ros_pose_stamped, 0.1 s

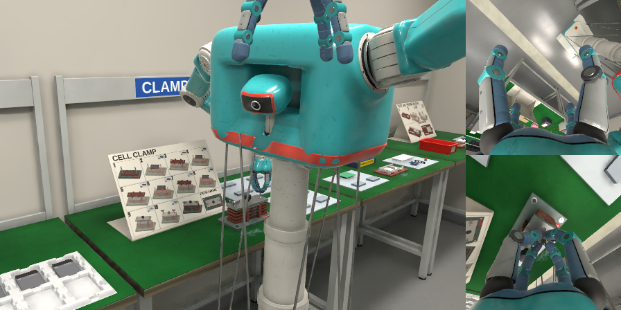R -257 -351 110, 0 0 -100, 18 98 0, 11, tips 0 -12 123, 12 0 123, 0 12 123, -12 0 123. L 427 336 615, 0 0 -100, 0 -100 0, 126, tips 0 73 123, 73 0 123, 0 -73 123, -73 0 123. Base. Camera 778 636 614, -65 -72 -25, -75 67 2
right_pose: {position: {x: -0.2568, y: -0.3506, z: 0.1097}, orientation: {x: -0.092, y: -0.996, z: 0.000, w: 0.001}}
right_gripper: {position: 0.0106}
right_thumb: {thumb_x: 0.0000, thumb_y: -0.0123, thumb_z: 0.1225}
right_index: {index_x: 0.0123, index_y: 0.0000, index_z: 0.1231}
right_middle: {middle_x: 0.0000, middle_y: 0.0117, middle_z: 0.1232}
right_ring: {ring_x: -0.0117, ring_y: 0.0000, ring_z: 0.1230}
left_pose: {position: {x: 0.4271, y: 0.3356, z: 0.6152}, orientation: {x: 1.000, y: 0.000, z: -0.001, w: 0.000}}
left_gripper: {position: 0.1261}
left_thumb: {thumb_x: 0.0000, thumb_y: 0.0727, thumb_z: 0.1231}
left_index: {index_x: 0.0728, index_y: 0.0000, index_z: 0.1231}
left_middle: {middle_x: 0.0000, middle_y: -0.0728, middle_z: 0.1231}
left_ring: {ring_x: -0.0728, ring_y: 0.0000, ring_z: 0.1231}
base: {forward: 0.0000, left: 0.0000, turn_left: 0.000}

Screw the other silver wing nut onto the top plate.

right_pose: {position: {x: -0.2566, y: -0.3506, z: 0.1072}, orientation: {x: -0.092, y: -0.996, z: 0.000, w: 0.001}}
right_gripper: {position: 0.0000}
right_thumb: {thumb_x: 0.0000, thumb_y: -0.0027, thumb_z: 0.1172}
right_index: {index_x: -0.0053, index_y: 0.0000, index_z: 0.1127}
right_middle: {middle_x: 0.0000, middle_y: -0.0051, middle_z: 0.1134}
right_ring: {ring_x: 0.0044, ring_y: 0.0000, ring_z: 0.1140}
left_pose: {position: {x: 0.4272, y: 0.3356, z: 0.6152}, orientation: {x: 1.000, y: 0.000, z: -0.001, w: 0.000}}
base: {forward: 0.0001, left: 0.0000, turn_left: 0.000}
